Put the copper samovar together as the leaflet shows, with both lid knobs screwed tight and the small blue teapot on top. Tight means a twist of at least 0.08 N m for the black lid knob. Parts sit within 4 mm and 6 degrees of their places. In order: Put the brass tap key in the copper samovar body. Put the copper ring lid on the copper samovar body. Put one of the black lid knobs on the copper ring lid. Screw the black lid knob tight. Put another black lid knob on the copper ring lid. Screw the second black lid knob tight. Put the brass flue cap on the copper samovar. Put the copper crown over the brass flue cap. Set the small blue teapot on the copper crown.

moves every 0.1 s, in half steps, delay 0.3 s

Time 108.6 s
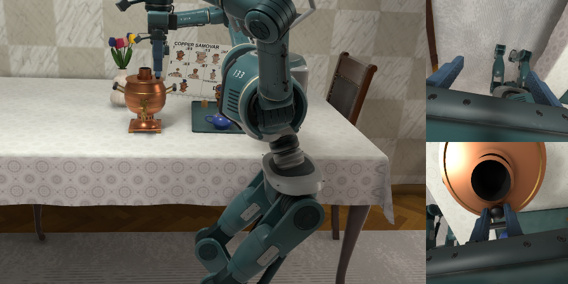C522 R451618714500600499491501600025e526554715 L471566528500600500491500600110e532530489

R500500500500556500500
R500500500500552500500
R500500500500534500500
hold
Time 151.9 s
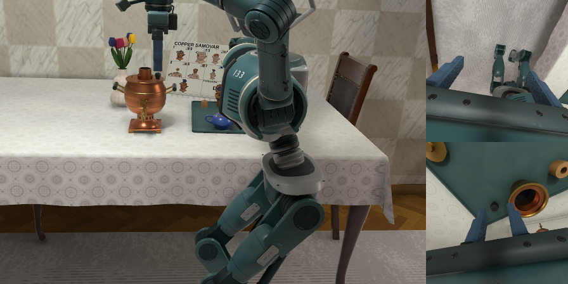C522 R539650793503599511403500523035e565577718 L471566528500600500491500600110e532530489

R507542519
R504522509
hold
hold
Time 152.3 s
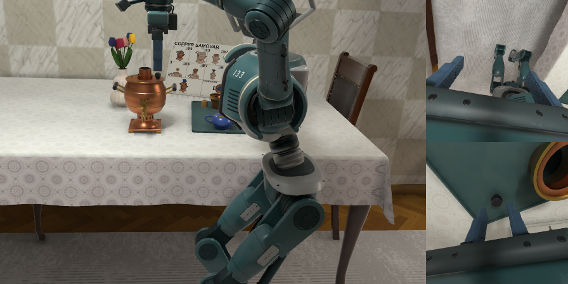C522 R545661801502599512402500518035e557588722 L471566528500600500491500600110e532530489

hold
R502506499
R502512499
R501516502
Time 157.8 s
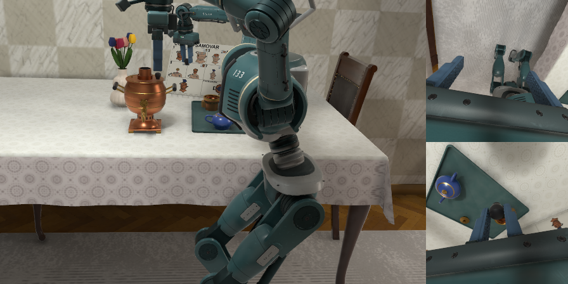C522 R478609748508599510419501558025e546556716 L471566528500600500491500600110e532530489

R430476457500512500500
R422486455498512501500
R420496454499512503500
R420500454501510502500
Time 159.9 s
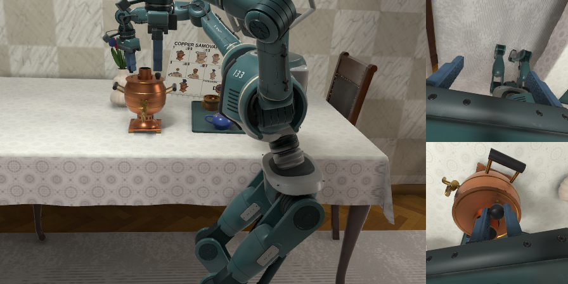C522 R425613713510599508438500578025e493551698 L471566528500600500491500600110e532530489

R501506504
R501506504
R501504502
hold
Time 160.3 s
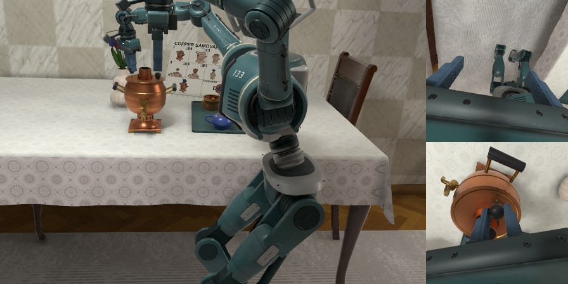C522 R425614714510599508438500578025e493551698 L471566528500600500491500600110e532530489

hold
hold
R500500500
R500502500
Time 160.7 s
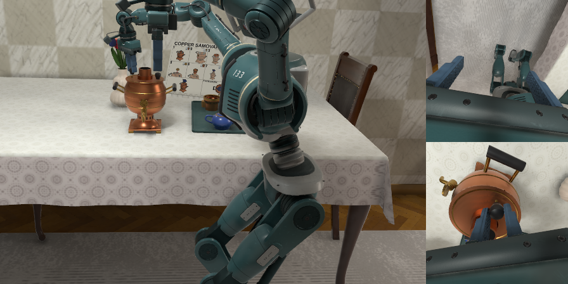C522 R425615714510599508438500578025e493552699 L471566528500600500491500600110e532530489

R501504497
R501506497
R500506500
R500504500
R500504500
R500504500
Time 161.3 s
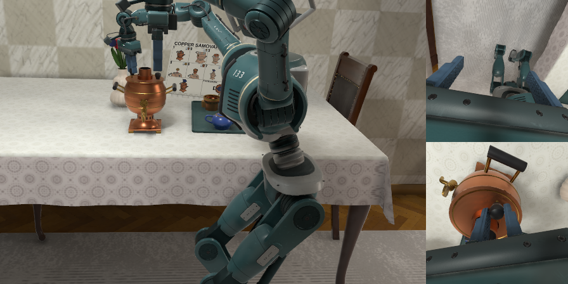C522 R425615714510599508438500578025e494552699 L471566528500600500491500600110e532530489

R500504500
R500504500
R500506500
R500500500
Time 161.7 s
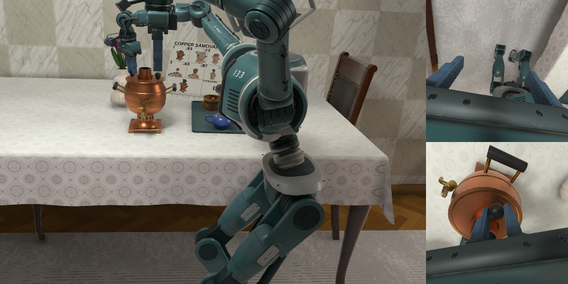C522 R425616714510599508438500578025e494552699 L471566528500600500491500600110e532530489

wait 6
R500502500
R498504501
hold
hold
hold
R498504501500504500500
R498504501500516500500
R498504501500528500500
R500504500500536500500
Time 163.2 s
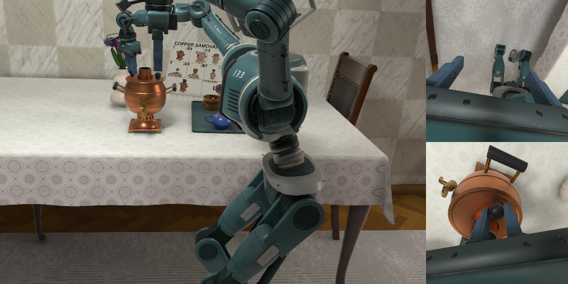C522 R425616714510599508438500578025e493552699 L471566528500600500491500600110e532530489

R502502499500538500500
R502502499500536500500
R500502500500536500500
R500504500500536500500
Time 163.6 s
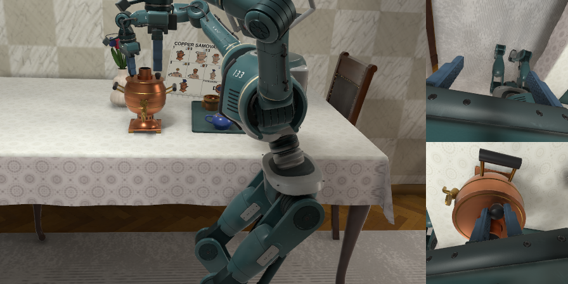C522 R425617714511599506455500589025e492552698 L471566528500600500491500600110e532530489

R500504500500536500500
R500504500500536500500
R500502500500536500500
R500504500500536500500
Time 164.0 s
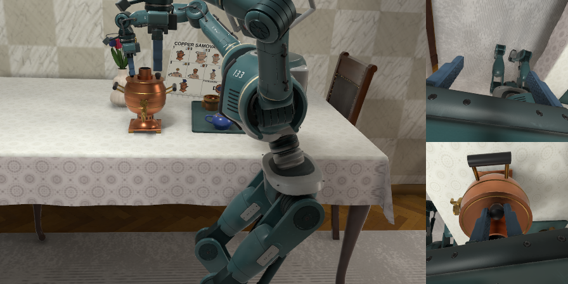C522 R425618714512599502480500598025e491553698 L471566528500600500491500600110e532530489

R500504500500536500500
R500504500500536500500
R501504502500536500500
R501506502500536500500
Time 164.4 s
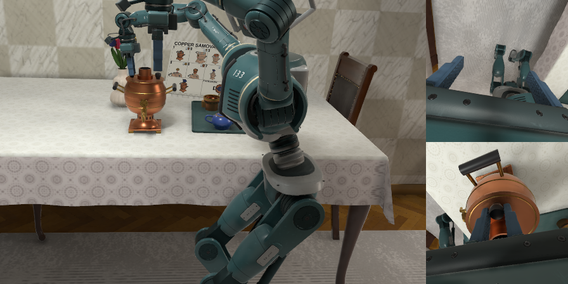C522 R425618714512599499506501600025e491553697 L471566528500600500491500600110e532530489

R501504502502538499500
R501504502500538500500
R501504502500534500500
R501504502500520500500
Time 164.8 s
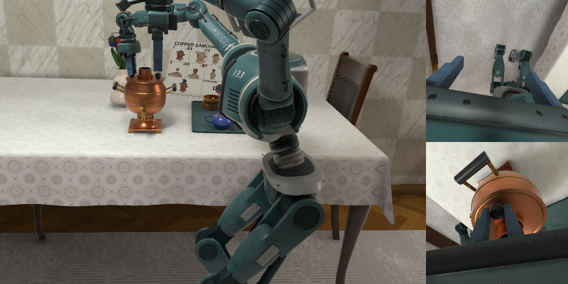C522 R425618714512599496531501595025e490553697 L471566528500600500491500600110e532530489

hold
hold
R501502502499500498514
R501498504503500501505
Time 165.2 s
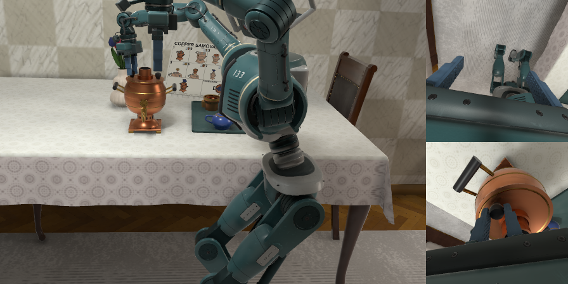C522 R425618714510599493549501587025e491552697 L471566528500600500491500600110e532530489

R501498502509498512500e529486514
R500496500512492521500
R499498498507458519500e541494527
R500500500503420507500
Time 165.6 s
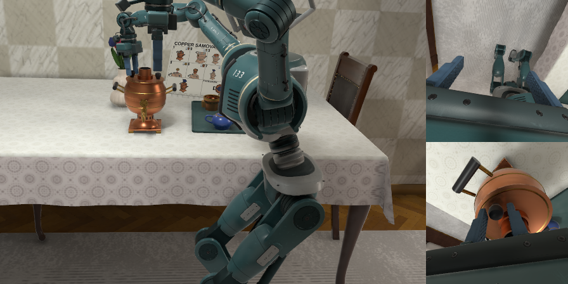C522 R425618714510599495549500587030e491552697 L471566528500600500491500600110e532530489

R498502501501398502500
R498500501500392500500
R500500500500392500500
R500500500500400500500
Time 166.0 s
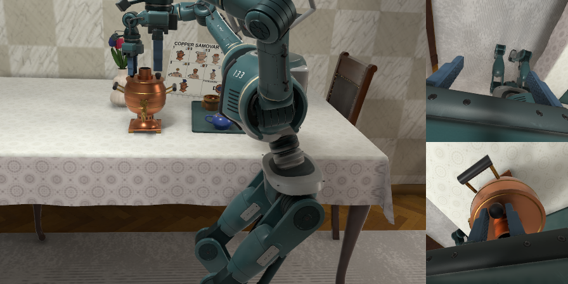C522 R425618714500600501514499599030e498551701 L471566528500600500491500600110e532530489

R500500500500436500500
hold
R499500498500496500500
R499500498500500500497
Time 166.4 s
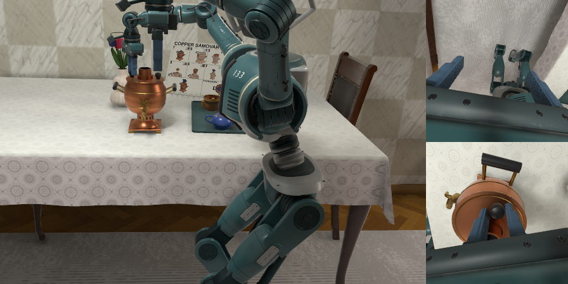C522 R425617714500600500445500583030e499554705 L471566528500600500491500600110e532530489

hold
R500500500500502500497
hold
R500500500500500500497
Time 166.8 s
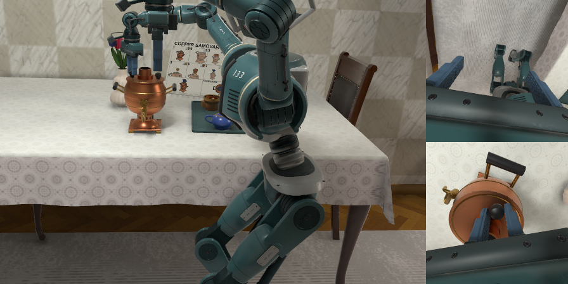C522 R425617714500600501441499581027e499554705 L471566528500600500491500600110e532530489

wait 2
R500500500500510500500
R500502500500528500500
R501502497500542500500
R501504497500546500500
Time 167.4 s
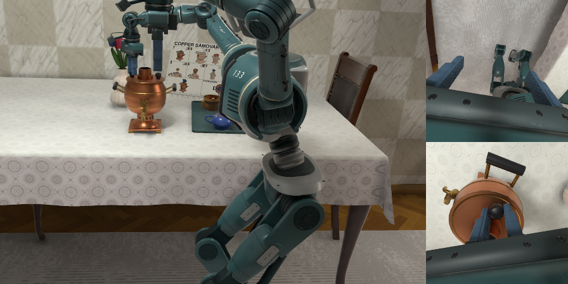C522 R425617714500600501441499581025e499554705 L471566528500600500491500600110e532530489

R501504497500546500500
R499504498500546500500
R499504498499546498500
R500502496499546498500
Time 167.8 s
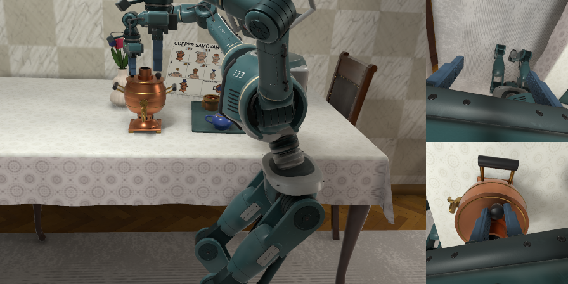C522 R425617714500600501463499593025e499553704 L471566528500600500491500600110e532530489

R501502497500548500500
R501502497500548500500
R501502497500546500500
R500504496500546500500
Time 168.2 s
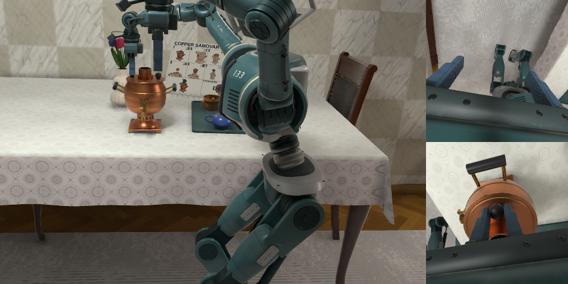C522 R425617713500600501496499600025e498551702 L471566528500600500491500600110e532530489

R500502496500546500500
R500502496500546500500
R500502496499536498500
R501502497499518498500
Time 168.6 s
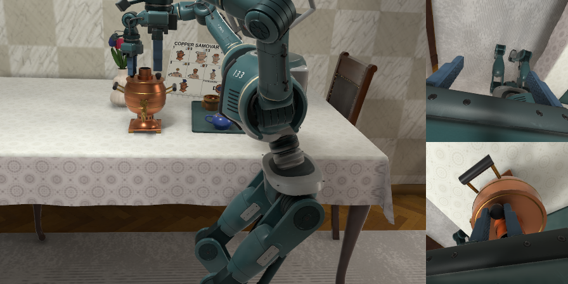C522 R425617713500600501529499596025e498550701 L471566528500600500491500600110e532530489

hold
hold
R502502499500498500505
hold
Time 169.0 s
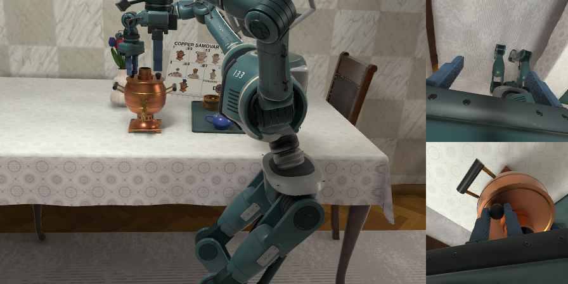C522 R425617713501600501552499586025e497548699 L471566528500600500491500600110e532530489

R500500500
hold
R500500500500492500500
R500500500500456500500
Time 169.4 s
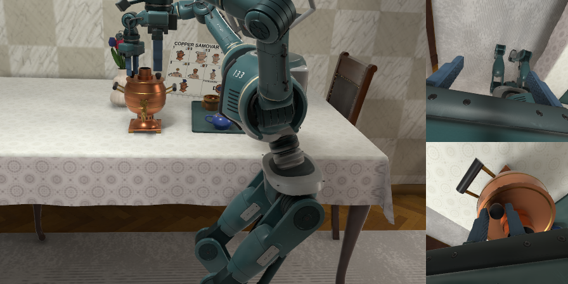C522 R425618713501600501552499586030e498548699 L471566528500600500491500600110e532530489

R500500500500414500500
R500500500500392500500
R500500500500386500500
R500500500500386500500
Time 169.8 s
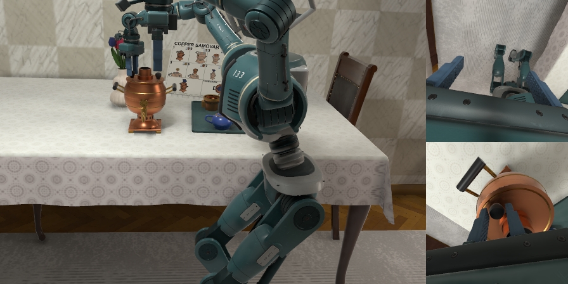C522 R425618712501600501541499591030e498549700 L471566528500600500491500600110e532530489

R500500500500394500500
R500500500500432500500
R500500500500472500500
hold
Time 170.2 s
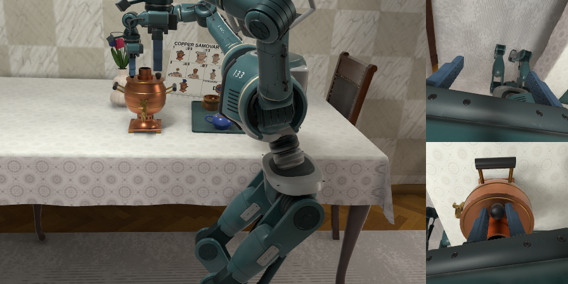C522 R425618712500600501463499593030e499553704 L471566528500600500491500600110e532530489

R500500500500500500497
hold
R500500500499502498497
hold
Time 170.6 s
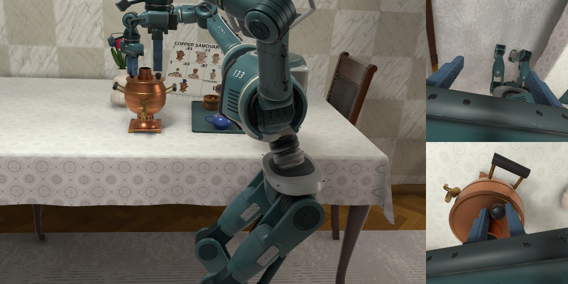C522 R425618712500600501437499577030e500554705 L471566528500600500491500600110e532530489

R499500498500500500497
hold
hold
hold
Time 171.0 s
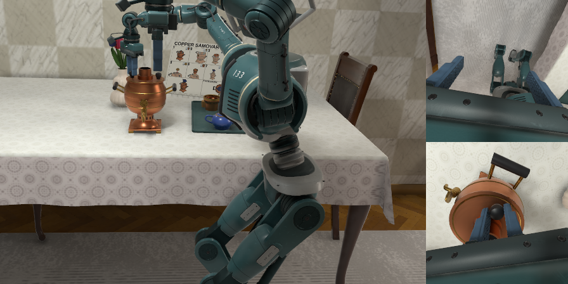C522 R425618713500600501437500578025e499554704 L471566528500600500491500600110e532530489

R500500500500512500500
R502502499500534500500
R502502499500550500500
R502502499500556500500
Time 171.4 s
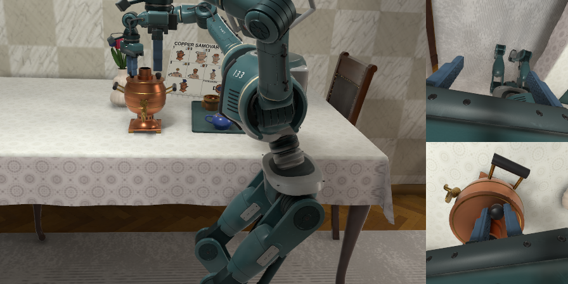C522 R425618713500600501437499578024e499554705 L471566528500600500491500600110e532530489

R501504497500558500500
R501504497500558500500
R501502497500558500500
R502502499499556498500
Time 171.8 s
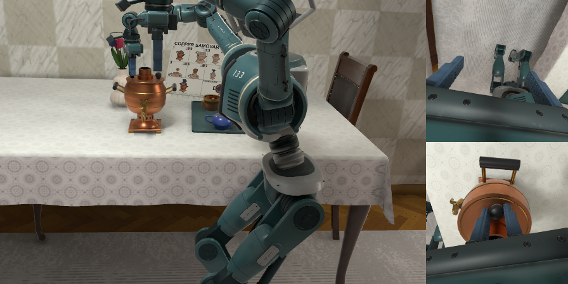C522 R425618712500600501468499595024e499552703 L471566528500600500491500600110e532530489

R501502497499556498500
R501502497500556500500
R501504497500558500500
R502502499500558500500
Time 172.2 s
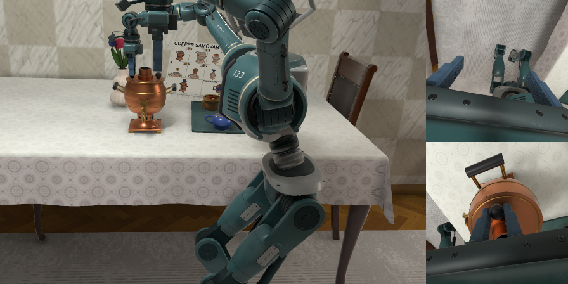C522 R425618712500600501508499600024e498550702 L471566528500600500491500600110e532530489

R501502497500544500500
R501502497498522501500
hold
R500502500499500498500
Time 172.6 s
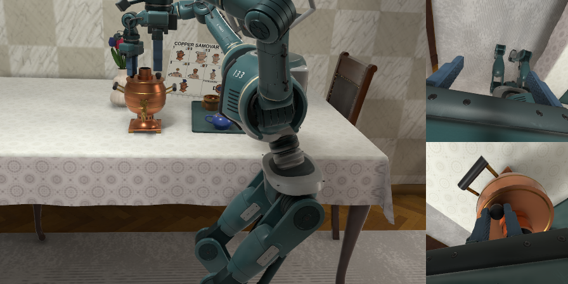C522 R425618712500600501547499588024e498548699 L471566528500600500491500600110e532530489

hold
hold
hold
R500500500500500500505
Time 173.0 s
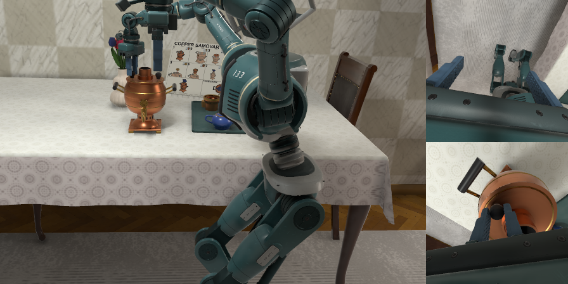C522 R425618712501600501552499586024e497548699 L471566528500600500491500600110e532530489

R500500500500494500500
R500498500500466500500
R500498500500434500500
R500500500500418500500
R500502500500414500500
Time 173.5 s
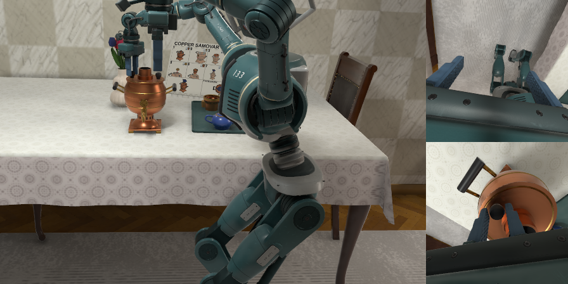C522 R425618712501600500550499586029e497548699 L471566528500600500491500600110e532530489

R500500500500414500500
R498500501500414500500
R498500501500414500500
R498500501500420500500
